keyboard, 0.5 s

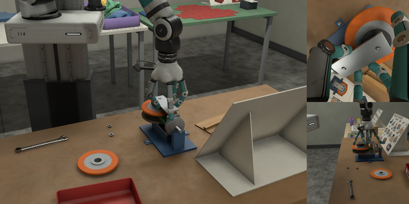R 47 537 1068, 1 100 0, 91 -1 41, 44, tips 0 -31 146, 90 -29 145, 17 24 146, -17 25 146, -95 -31 143. Camera 664, 0 45 89, 100 -1 0

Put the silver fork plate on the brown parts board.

> r11 x15 middle 0 0 1 ring -2 -1 0
